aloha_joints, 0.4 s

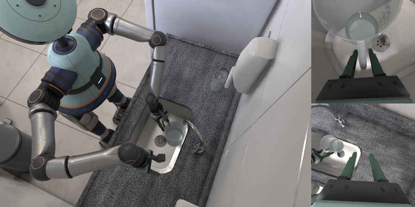R joints 111 50 -102 86 -84 74 21, 567 -273 340, 36 10 -93, 26 -97 -1, 40. L joints 86 7 -125 85 -124 43 77, 492 -11 46, 40 -18 -90, -42 -91 0, 34. Torso joints 357. Camera 657 -397 1282, -20 36 -91, 92 40 -4
[1.495, 0.126, -2.188, 1.488, -2.156, 0.752, 1.338, 0.42, 1.940, 0.866, -1.788, 1.498, -1.469, 1.299, 0.369, 0.50, 0.357]

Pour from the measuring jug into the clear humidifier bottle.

[1.495, 0.126, -2.188, 1.487, -2.155, 0.752, 1.338, 0.00, 1.940, 0.866, -1.788, 1.498, -1.469, 1.299, 0.369, 0.50, 0.357]
